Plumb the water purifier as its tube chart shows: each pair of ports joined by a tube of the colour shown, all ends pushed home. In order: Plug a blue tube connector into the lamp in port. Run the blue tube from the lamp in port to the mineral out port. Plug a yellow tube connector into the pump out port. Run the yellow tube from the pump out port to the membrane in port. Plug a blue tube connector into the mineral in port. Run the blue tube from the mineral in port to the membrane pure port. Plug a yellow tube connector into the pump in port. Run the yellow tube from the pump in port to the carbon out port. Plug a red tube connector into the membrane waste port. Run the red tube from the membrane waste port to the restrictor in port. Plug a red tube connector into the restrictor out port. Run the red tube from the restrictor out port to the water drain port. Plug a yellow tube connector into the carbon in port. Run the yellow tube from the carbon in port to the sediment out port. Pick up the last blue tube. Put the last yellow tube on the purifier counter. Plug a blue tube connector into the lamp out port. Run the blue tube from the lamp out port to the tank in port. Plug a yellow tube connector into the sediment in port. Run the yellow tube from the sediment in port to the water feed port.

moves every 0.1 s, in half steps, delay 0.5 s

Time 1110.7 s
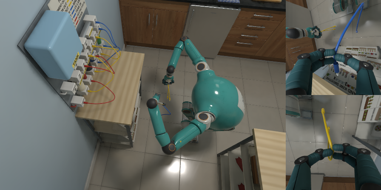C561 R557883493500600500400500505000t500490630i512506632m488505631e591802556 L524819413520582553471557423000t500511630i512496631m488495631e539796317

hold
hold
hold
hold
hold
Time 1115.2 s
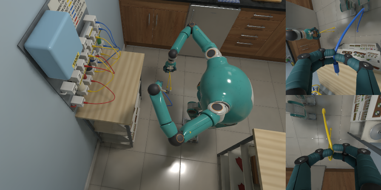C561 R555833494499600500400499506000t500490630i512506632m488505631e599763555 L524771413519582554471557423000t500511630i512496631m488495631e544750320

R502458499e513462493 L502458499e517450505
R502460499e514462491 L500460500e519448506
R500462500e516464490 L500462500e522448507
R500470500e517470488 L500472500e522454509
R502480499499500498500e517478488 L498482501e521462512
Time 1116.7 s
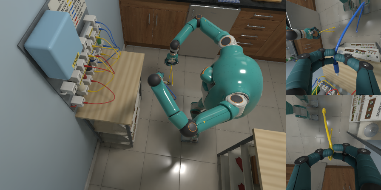C561 R556812494500600500400500506000t500490630i512506632m488505631e606745549 L524750413520582554472557423000t500511630i512496631m488495631e554723324

R499486498500502500500 L506492498
R501476497500504500500 L511484494502500499500
R501464496500506500500 L514476493
R500458494500506500500 L518474491502500499500
R500452489500508500500 L521468488504500499500
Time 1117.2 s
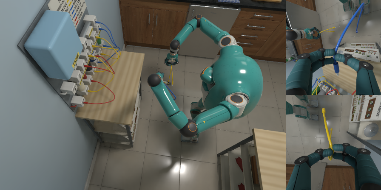C561 R556811494500600500400500506000t500490630i512506632m488505631e606745550 L524749413520582554471558423000t500511630i512496631m488495631e554723324

R502448487500508500500 L523466488506500498500
R501446485500508500500 L525466487
R499444485500510500500 L525466487504500499500
R501446485499510498500 L523466488503500497500
R503446484499510498500 L523468488503502497500
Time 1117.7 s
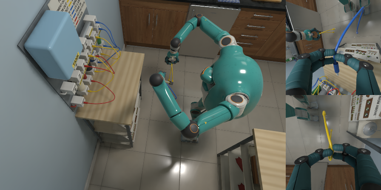C561 R556803493500600500401500511000t500490630i512506632m488505631e605741549 L527744411521581555472559424000t500511630i512496631m488495631e556721321

R503448484500510500500 L525468487506502498500
R502448482500510500500 L525466487
R503448480500510500500 L525466487504500499500
R504448482500512500500 L523466488506500498500
R505448479500512500500 L523466488
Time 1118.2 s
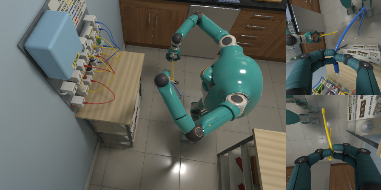C561 R556788489500600500402500520000t500490630i512506632m488505631e602735548 L534735408522578558473562427000t500511630i512496631m488495631e560718316

R507448476500512500500 L523466486504500499500
R506450475500512500500 L523468488504500499500
R508452474499512498500e485460482 L523468488506500498500
R510452473499512498500e490450482 L523466488
R509454471500512500500 L523468488503500497500
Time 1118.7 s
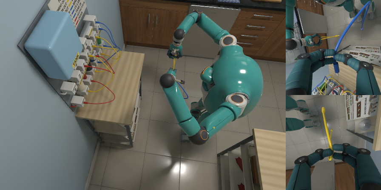C561 R557774484500600500405500530000t500490630i512506632m488505631e597729545 L540726404523575562474566430000t500511630i512496631m488495631e564715312

R511458471500512500500 L522474490503500497500
R511456471500512500500e489460481 L518476491504500499500
R510460473500510500500e496452482 L513482493
R509468478500508500500 L509488495
R507478483500506500500 L504492499
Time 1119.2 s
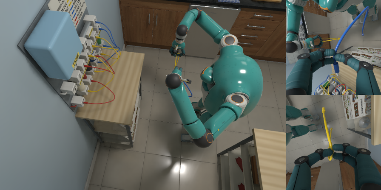C561 R559761477500600500409500541000t500490630i512506632m488505631e593719540 L547717400524573564474569432000t500511630i512496631m488495631e568712308

R504486488500504500500
R502492495
hold
hold
hold
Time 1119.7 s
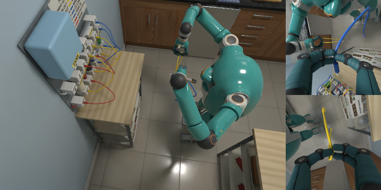C561 R562751470500600500413500549000t500490630i512506632m488505631e590711535 L550712398525571566475570433000t500511630i512496631m488495631e569711307

hold
hold
hold
hold
hold
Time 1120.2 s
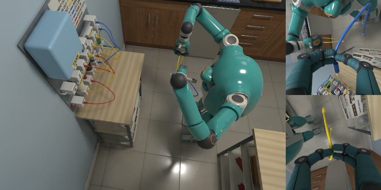C561 R562749468500600500414500550000t500490630i512506632m488505631e590710535 L550712399525571566475570433000t500511630i512496631m488495631e569711307

hold
hold
hold
hold
hold
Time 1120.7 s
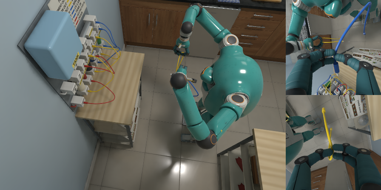C561 R562749468500600500414500550000t500490630i512506632m488505631e590710535 L550712399525571566475570433000t500511630i512496631m488495631e569711307

hold
hold
hold
hold
B501500500
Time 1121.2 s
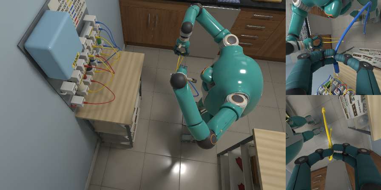C561 R562749468500600500414500550000t500490630i512506632m488505631e590710535 L550712399525571566475570433000t500511630i512496631m488495631e569711307

B503500500
B504500500
B506500500
B507500500
L500500500 B508500500
B509500500
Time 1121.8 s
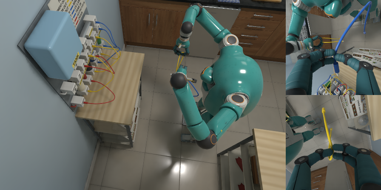C561 R562749469500600500414500550000t500490630i512506632m488505631e590710535 L550712399525571566475570433000t500511630i512496631m488495631e569711307

B510500500
B510500500
B510500500
B510500500
B509501500
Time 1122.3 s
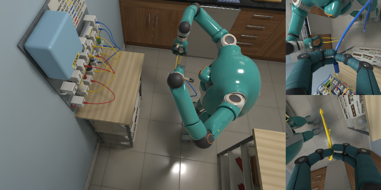C561 R558749469500600500414500550000t500490630i512506632m488505631e586710536 L546712399525571566475570433000t500511630i512496631m488495631e565711308

B508501500
B507500500
B507500500
B506500500
B504500500
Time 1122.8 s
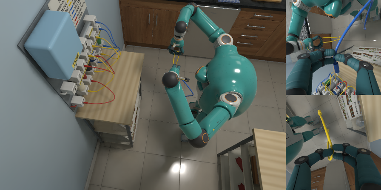C561 R552749470500600500414500550000t500490630i512506632m488505631e580710536 L540712400525571566475570433000t500511630i512496631m488495631e559711308

hold
hold
B501500500
B503500500
B505500500
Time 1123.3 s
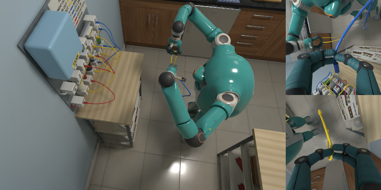C561 R549749470500600500414500550000t500490630i512506632m488505631e577710537 L537712400525571566475570433000t500511630i512496631m488495631e556711309

B506500500
B507500500
B508500500
B509500500
B509500500
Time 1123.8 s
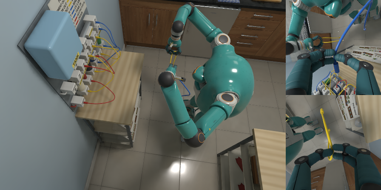C561 R548749470500600500414500550000t500490630i512506632m488505631e576710537 L536712401525571566475570433000t500511630i512496631m488495631e555711309

B510500500
B510500500
B510500500
B509500500
B509500500
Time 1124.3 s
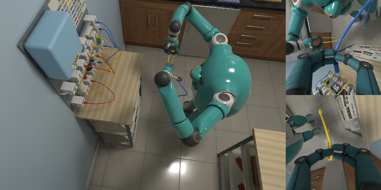C561 R543749471500600500414500550000t500490630i512506632m488505631e571710537 L531712401525571566475570433000t500511630i512496631m488495631e550711310

B508500500
B507500500
B506500500
B504501500
B503501500
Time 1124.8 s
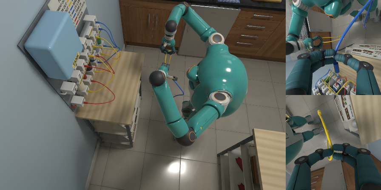C561 R538749472500600500414500550000t500490630i512506632m488505631e566710538 L526712402525571566475570433000t500511630i512496631m488495631e545711310

hold
hold
B502499500
R500500500 B504499500
B505500500
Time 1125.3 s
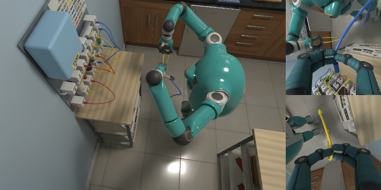C561 R535749472500600500414500550000t500490630i512506632m488505631e563710538 L523712402525571566475570433000t500511630i512496631m488495631e542711311

B506501500
B508500500
B509500500
B509500500
B509500500
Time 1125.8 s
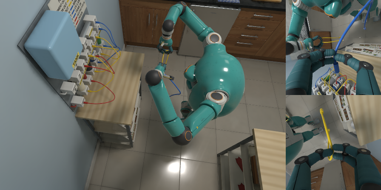C561 R534749473500600500414500550000t500490630i512506632m488505631e562710539 L522712403525571566475570433000t500511630i512496631m488495631e541711311

B510500500
B510500500
B510500500
B509500500
B508501500
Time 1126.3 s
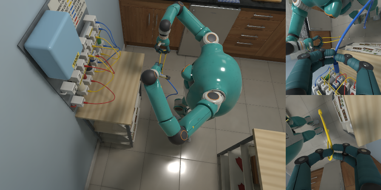C561 R529749473500600500414500550000t500490630i512506632m488505631e557710539 L517712403525571566475570433000t500511630i512496631m488495631e536711312

B508501500
B507500500
B505500500
B503500500
hold
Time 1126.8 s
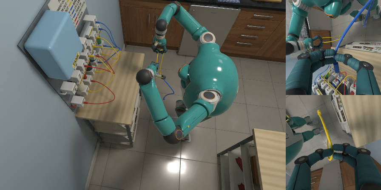C561 R524749474500600500414500550000t500490630i512506632m488505631e552710540 L512712404525571566475570433000t500511630i512496631m488495631e531711312

B501500500
hold
B503500500
B505500500
B506500500
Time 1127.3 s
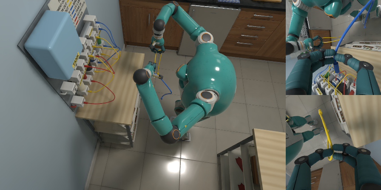C561 R521749474500600500414500550000t500490630i512506632m488505631e549710540 L509712404525571566475570433000t500511630i512496631m488495631e528711312

B507500500
B508500500
B509500500
B510500500
B510500500
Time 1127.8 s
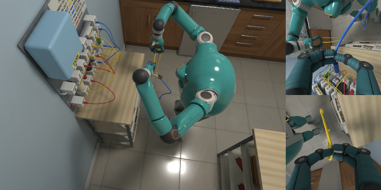C561 R519749474500600500414500550000t500490630i512506632m488505631e547710541 L508712404525571566475570433000t500511630i512496631m488495631e527711313

B510500500
B510500500
B509500500
B509500500
B508500500
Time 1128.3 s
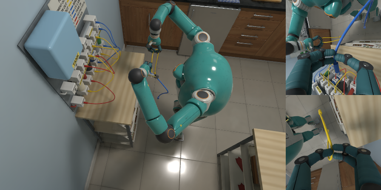C561 R514749475500600500414500550000t500490630i512506632m488505631e542710541 L503712405525571566475570433000t500511630i512496631m488495631e522711313

B507500500
B505500500
B504500500
hold
hold
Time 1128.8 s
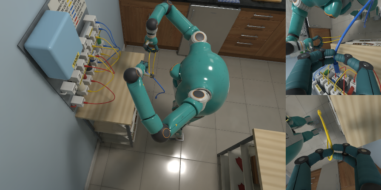C561 R509749476500600500414500550000t500490630i512506632m488505631e537710542 L498712406525571566475570433000t500511630i512496631m488495631e517711314

B501500500
B503500500
B504500500
B505501500
B507501500
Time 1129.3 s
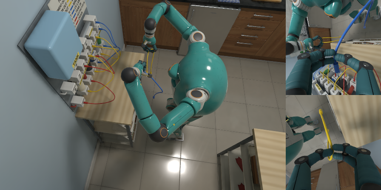C561 R507749476500600500414500550000t500490630i512506632m488505631e536710542 L496712406525571566475570433000t500511630i512496631m488495631e515711314

B508500500
B509500500
B509500500
B510500500
B510500500
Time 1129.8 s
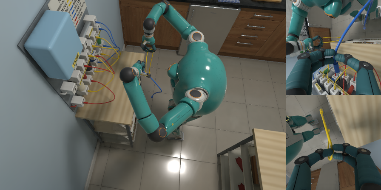C561 R505749476500600500414500550000t500490630i512506632m488505631e533710542 L494712406525571566475570433000t500511630i512496631m488495631e512711315

B510500500
B509500500
B509500500
B508500500
B507500500
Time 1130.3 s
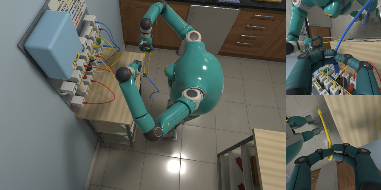C561 R500749477500600500414500550000t500490630i512506632m488505631e528710543 L488712407525571566475570433000t500511630i512496631m488495631e507711315

B506500500
B505500500
hold
B501500500
B501500500
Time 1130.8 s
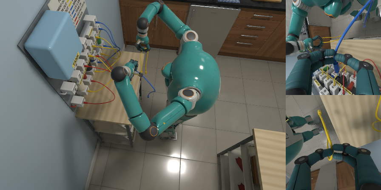C561 R495749478500600500414500550000t500490630i512506632m488505631e523710544 L484712408525571566475570433000t500511630i512496631m488495631e503711316

B502500500
B503500500
B505500500
B507500500
B508500500
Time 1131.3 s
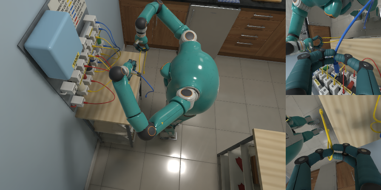C561 R494749478500600500414500550000t500490630i512506632m488505631e522710544 L482712408525571566475570433000t500511630i512496631m488495631e501711316

B508500500
B509501500
B510501500
B510500500
B510500500
